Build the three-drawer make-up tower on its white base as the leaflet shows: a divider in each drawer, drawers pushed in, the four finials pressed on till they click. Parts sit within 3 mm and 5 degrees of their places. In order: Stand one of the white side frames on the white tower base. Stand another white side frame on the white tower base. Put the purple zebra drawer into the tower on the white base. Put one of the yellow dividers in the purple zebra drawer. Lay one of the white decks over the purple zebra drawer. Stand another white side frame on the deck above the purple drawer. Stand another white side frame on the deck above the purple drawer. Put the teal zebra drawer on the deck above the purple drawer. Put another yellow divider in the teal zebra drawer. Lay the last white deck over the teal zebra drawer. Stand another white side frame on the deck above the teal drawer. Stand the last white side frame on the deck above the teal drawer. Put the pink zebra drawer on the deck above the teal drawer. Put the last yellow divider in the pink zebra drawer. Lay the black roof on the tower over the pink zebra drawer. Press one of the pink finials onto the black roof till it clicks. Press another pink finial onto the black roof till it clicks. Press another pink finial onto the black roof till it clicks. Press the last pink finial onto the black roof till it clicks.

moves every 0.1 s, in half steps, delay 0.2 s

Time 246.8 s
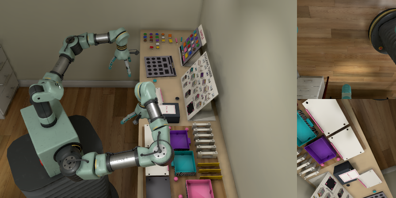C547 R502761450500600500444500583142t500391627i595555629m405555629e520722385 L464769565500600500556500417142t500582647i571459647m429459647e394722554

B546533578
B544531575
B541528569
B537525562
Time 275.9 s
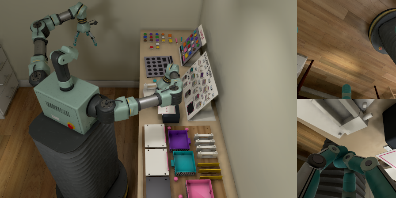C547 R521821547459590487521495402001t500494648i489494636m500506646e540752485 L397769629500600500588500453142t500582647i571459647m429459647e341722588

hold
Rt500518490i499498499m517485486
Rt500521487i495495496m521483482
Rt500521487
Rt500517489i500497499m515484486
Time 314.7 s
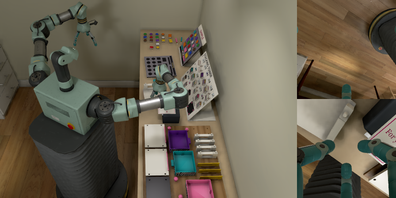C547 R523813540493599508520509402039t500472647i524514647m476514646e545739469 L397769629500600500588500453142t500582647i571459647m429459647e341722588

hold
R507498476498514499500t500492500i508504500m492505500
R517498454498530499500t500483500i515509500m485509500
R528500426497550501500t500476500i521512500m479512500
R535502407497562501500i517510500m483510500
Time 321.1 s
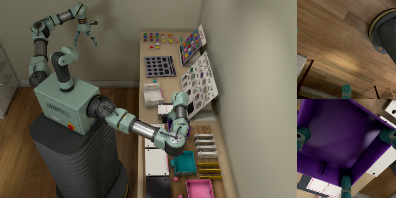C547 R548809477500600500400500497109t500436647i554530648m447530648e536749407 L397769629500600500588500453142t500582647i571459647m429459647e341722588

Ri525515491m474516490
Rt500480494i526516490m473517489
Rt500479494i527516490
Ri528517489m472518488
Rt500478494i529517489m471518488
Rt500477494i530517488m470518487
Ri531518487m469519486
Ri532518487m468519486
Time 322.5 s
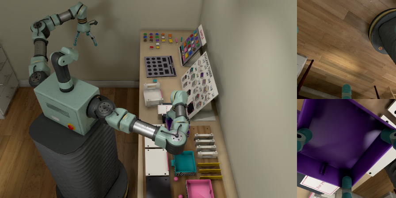C547 R547809480500600500401500484109t500437647i554532648m447532648e538748410 L397769629500600500588500453142t500582647i571459647m429459647e341722588

R465494572500420500500i537520482m462521481
R465494572502420501500i538521482m461521481
R466494575502422501500i539521481m461522480e521478581
R465494577503422499500i539521480m460522480e517472588
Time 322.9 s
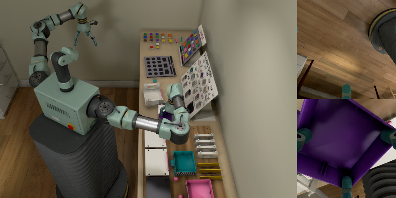C547 R542808493500600499419500441109t500437647i554532648m446532648e543745422 L397769629500600500588500453142t500582647i571459647m429459647e341722588

R465494577501422498500t500472492i540521480e515476591
R465494577501420498500e510478591
R466496575500420500500t500471491i540521479
R466498575502420501500i541521479m459521479
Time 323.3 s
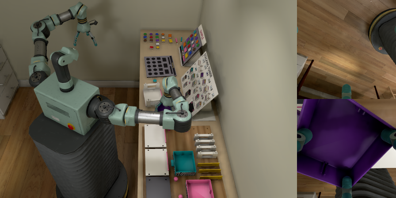C547 R536808506500600500456500410109t500437647i554532648m446532648e546741437 L397769629500600500588500453142t500582647i571459647m429459647e341722588

R464496574502420501500
R464496574502422501500t500471491m458521479
R466496575500422500500
R466496575500420500500t500471491
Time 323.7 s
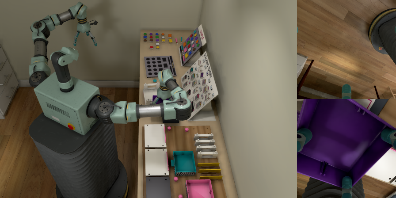C547 R530808520500600500504500400110t500437647i554532648m446532648e546738452 L397769629500600500588500453142t500582647i571459647m429459647e341722588

R466496575500420500500
R467496573500420500500
R467498573500420500500
R467498573503420499500t500470490
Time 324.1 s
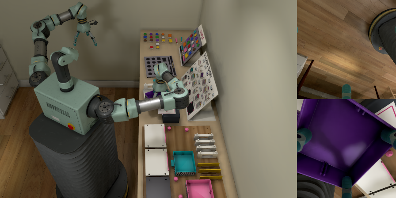C547 R524808534500600499550500414110t500437647i554532648m446532648e544735467 L397769629500600500588500453142t500582647i571459647m429459647e341722588

R466498575503420499500m458521479
R466498575502420501500
R467498573500420500500
R466500571500422500500m458521479
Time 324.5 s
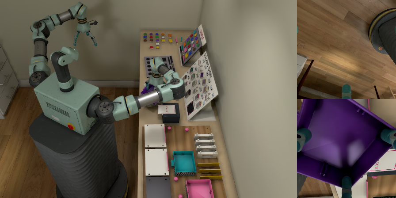C547 R519808547500600500585500448110t500437646i554532648m446532648e540734481 L397769629500600500588500453142t500582647i571459647m429459647e341722588

R470506564500426500500t500471491
R475514552502434501500
R483528538502452501500
R489540524
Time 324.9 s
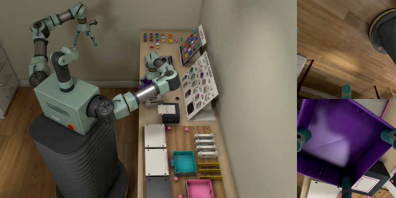C547 R513809560500600499600500493110t500436646i554532648m446531648e534733495 L397769630500600500588500453142t500582647i571459647m429459647e341722588

R495534513i542521479
R498520503
R498504499501500498500
hold
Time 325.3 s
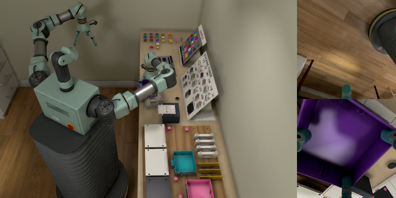C547 R510815566500600499599500514110t500436646i554532648m446531648e531736501 L397769630500600500588500453142t500582647i571459647m429459647e341722588

hold
Rt500472492
R501496498
hold
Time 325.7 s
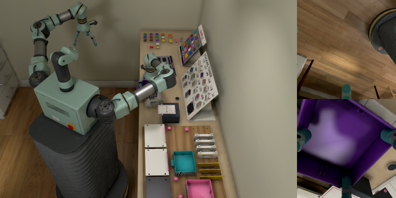C547 R510816566501600500599500514110t500437646i554532648m446531648e531737501 L397769629500600500588500453142t500582647i571459647m429459647e341722588

Rm457520479
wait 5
R500514496
R501532494501502503500
R501552494t500473492
R502560497
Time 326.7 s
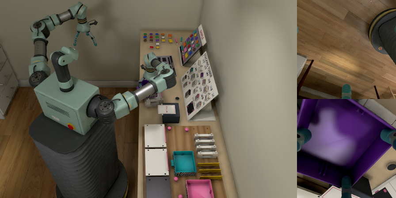C547 R510816566501600500599500514110t500437646i554531648m446531648e531737501 L397769630500600500588500453142t500582647i571459647m429459647e341722588

R505560499
R510550499
R522532499
R530516501
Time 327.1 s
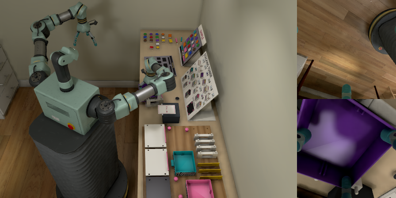C547 R511826566499600500599501513110t500436646i554531648m446531648e531744502 L397769630500600500588500453142t500582647i571459647m429459647e341722588

R537502503
R537498503
R534498501
R530500501
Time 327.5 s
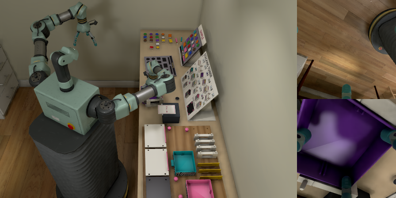C547 R515831567499600500599501513110t500436646i554531648m446531648e531747502 L397769629500600500588500453142t500582647i571459647m429459647e341722588

R519500499
Rt500474493i542521479
hold
hold
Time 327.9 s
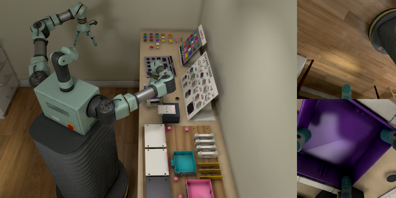C547 R521831567499600500599501513110t500436646i554531648m446531648e531747501 L397769629500600500588500453142t500582647i571459647m429459647e341722588

Ri542521479
R499500497500500500500
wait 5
Rt500474493
hold
hold
hold
hold
Rm458521479
Rt500483496i532516487m469515487
R501498498t500505500i503501498m497501498
Rt500511500i495497498m505497498
R501496498t500511500i493496499m508495499
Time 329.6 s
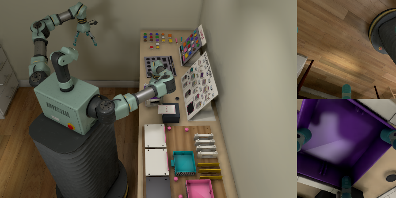C547 R521831567500600500599500514109t500437646i554531648m446531648e531747501 L397769629500600500588500453142t500582647i571459647m429459647e341722588

Rt500510500i491495499m510494500
R499490497t500506500i489494500m511494500
R499482497i489494500m511494500
R499468497t500504500i489494500m510494500
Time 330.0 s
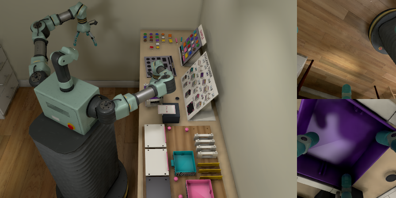C547 R521831567499600500599501513089t500448646i547527646m455526646e531747501 L397769630500600500588500453142t500582647i571459647m429459647e341722588

R499454497t500506500i489494500m510494500
R503438490502502501500t500511500i490494500m510494500
R510428478502506501500t500512500i490494500m510494500
R525436452500514500500t500512500i490494500m510494500
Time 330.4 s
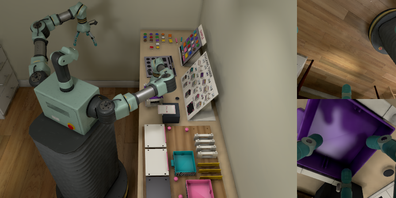C547 R521826567499600500599501513067t500454646i534520646m466519646e532745501 L397769629500600500588500453142t500582647i571459647m429459647e341722588

R541456424500526500500t500512500i490494500m510494500
R554480397500536500500t500512500i490494500m510494500
R562492383499542502500t500512500i496498500m504498500
R565498378499542502500t500507500i495498500m504498500
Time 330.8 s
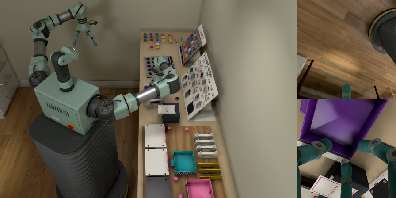C547 R526816559500600501600500503039t500470646i523513647m478513647e536738492 L397769630500600500588500453142t500582647i571459647m429459647e341722588

R566498377497542501500t500505500i497499500
R566498377498542499500t500507498i490494496m510494496
R566498377498542499500t500501500i499499500m501499500
R564498376500542500500t500506498i493495497m508496497
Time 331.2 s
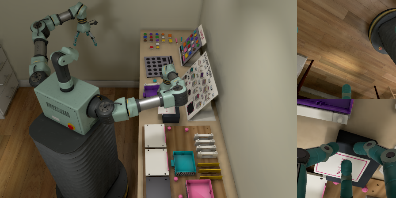C547 R538816537499600501597501478024t500479646i517510647m483510647e544738471 L397769629500600500588500453142t500582647i571459647m429459647e341722588

R564498376500544500500t500499501i503502502m496502502
R565498378500544500500t500499501m497502501e497510388
R565498378498542499500
R565498378498542499500
